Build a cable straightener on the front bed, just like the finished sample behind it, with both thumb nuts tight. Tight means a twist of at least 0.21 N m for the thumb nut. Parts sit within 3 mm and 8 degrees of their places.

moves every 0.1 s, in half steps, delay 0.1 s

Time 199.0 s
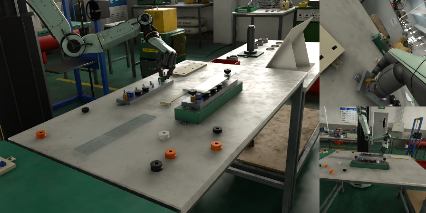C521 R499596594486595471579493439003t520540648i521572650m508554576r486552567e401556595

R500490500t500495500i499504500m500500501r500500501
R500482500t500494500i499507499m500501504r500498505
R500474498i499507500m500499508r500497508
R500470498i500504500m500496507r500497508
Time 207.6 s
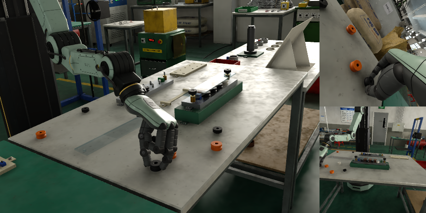C521 R492601420489594468585493449012t518532649i521574650m508553586r486548576e417545518

Rt504522494m500500496r500500497
Rm500500496r500501497
R500496500
R500486500m500500496r500501497
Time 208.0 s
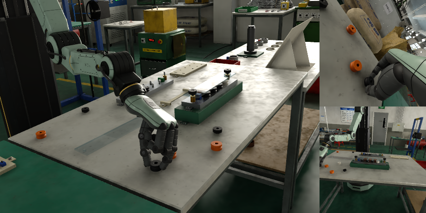C521 R492601420489594468585493449012t518532649i521574650m508553582r486549572e417545518

R500476498t503516496i502486496r500501497
R500472500t502511498i501492498m500500497r500501497
R500472500m500501497r500501498
R500474498i501491497r500502499
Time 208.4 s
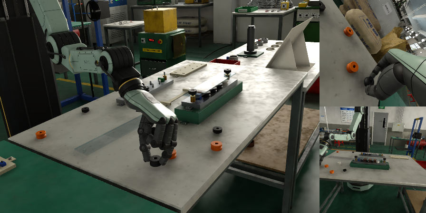C521 R492596420489594468585493449012t519532649i521575650m508553578r486550569e417545518

R500480498
hold
R500498500
hold
